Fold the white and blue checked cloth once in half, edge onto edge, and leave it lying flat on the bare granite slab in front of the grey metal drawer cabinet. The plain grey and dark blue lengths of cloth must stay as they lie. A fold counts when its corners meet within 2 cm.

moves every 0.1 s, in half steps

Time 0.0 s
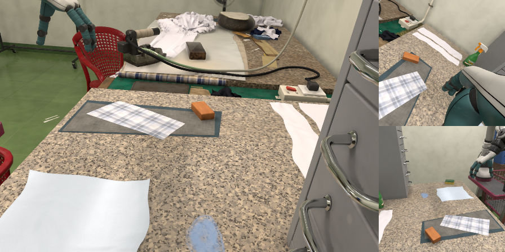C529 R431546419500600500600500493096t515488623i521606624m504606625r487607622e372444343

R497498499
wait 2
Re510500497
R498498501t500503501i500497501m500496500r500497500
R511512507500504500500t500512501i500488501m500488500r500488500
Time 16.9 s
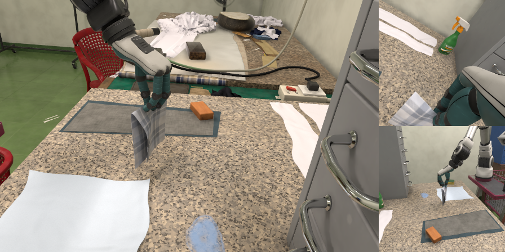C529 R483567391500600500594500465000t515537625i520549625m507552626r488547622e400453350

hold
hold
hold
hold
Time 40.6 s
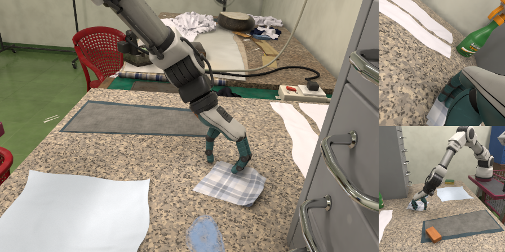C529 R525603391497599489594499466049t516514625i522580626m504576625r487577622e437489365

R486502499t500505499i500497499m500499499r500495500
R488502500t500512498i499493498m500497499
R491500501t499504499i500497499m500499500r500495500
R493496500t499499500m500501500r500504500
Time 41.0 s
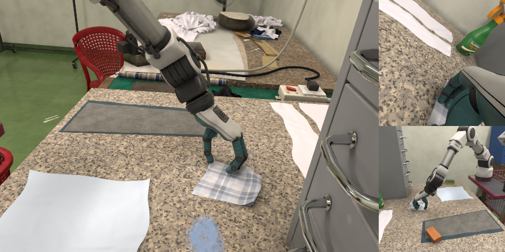C529 R523603391497599489594499466037t516522624i521575625m504574625r487572621e436488365

R496492500t499495501i500502501m500502501r500505500
R500488500499500498500
R502486499
R500488500499500498500
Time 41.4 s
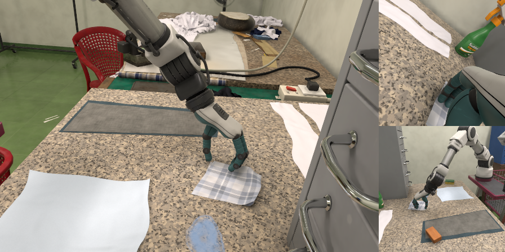C529 R523601391498599489594498466044t515517624i521577626m504577626r487577622e436487365

hold
hold
hold
R507498496
R512500493
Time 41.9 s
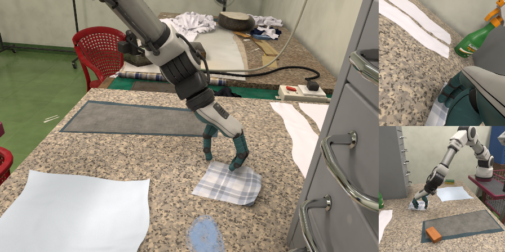C529 R523601391498599488594498466044t515517625i521577626m504577626r487577622e436488365

R509502495
R502504499
R498506501
R497506499
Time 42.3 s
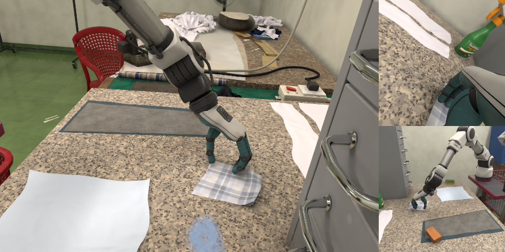C529 R525603390498599488594498466044t515517625i521577626m504577626r487577622e437489365

hold
R499500498
hold
Ri500499500
Rt501498500i500502500m500502500r500502500
R500500500500496500500i500503500
R502500499500494500500t501498500
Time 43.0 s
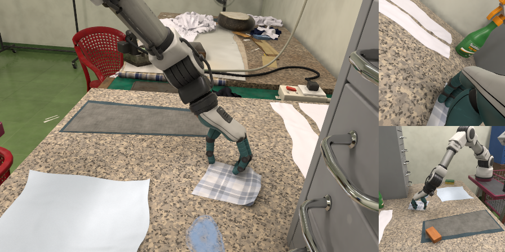C529 R525603390498599489594498467046t515516624i521577625m504578626r487578622e437489365

R500500500500494500500t501498500i501503500
hold
hold
R499500498
R499498498i500501500
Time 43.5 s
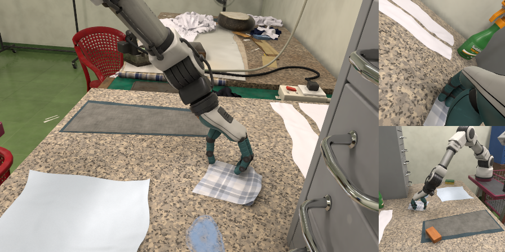C529 R526603390498599489595498470049t515515624i522579625m504578626r487579622e437489365

R499492498
R497484499t500493500i500507500m500506500r500506500
R497462499t500484500i500516500m500516500r500516500
R499442498t500486500i500514500
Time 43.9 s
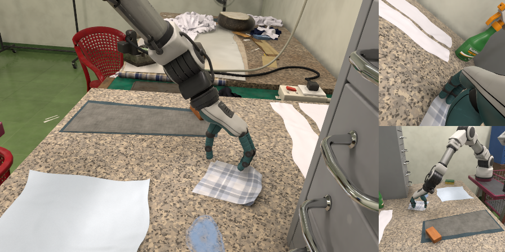C529 R525598390498599489595498470069t515505625i522590626m504588626r487589622e436487364

R495422491502500499500t500491500i499508500
R490418480504500500500
R481422458504502500500
R473440437504502500500e470442446
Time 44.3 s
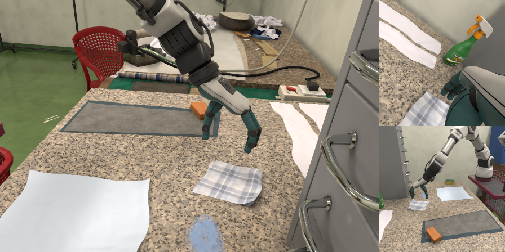C529 R523583384499600491595498469080t515499625i521594626m504594626r487594622e430476357

R468452424506500499500
R466458420506500499500
R463460420504500500500
R465462418505500501500
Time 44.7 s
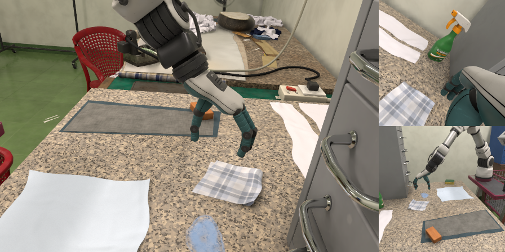C529 R516574367500600495595499469080t515499625i521594626m504594626r487595622e422464346

R466462420505500501500
R466464425504502500500
R472468438504502500500
R477474451504500500500
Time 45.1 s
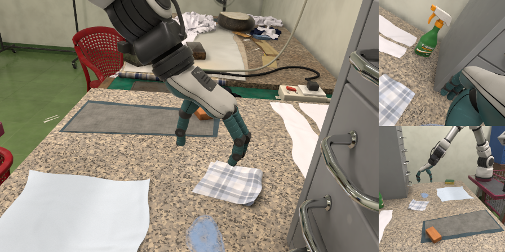C529 R510568353500600500595500468080t515499625i521594626m504594626r487595622e413456336

R486486473
hold
R498498501
hold
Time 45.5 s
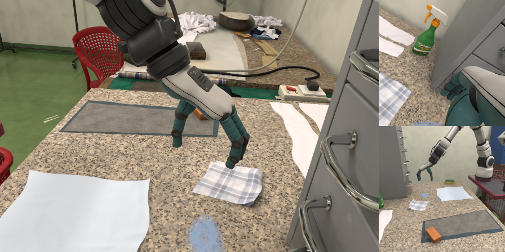C529 R509567351500600500595500469080t515499625i521594626m504594626r487595622e411454334

hold
R498498501
hold
hold
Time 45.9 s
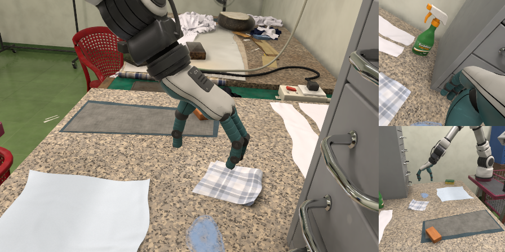C529 R509567350500600500595500469080t515499625i521594626m504594626r487595622e411454334

hold
hold
hold
hold
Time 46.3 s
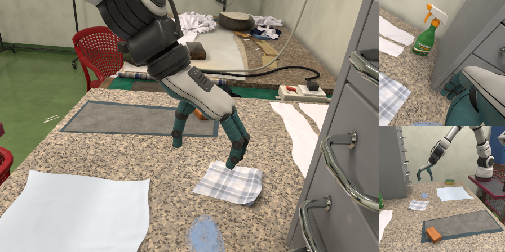C529 R509567351500600500595500469080t515499625i521594626m504594626r487595622e411454334

done
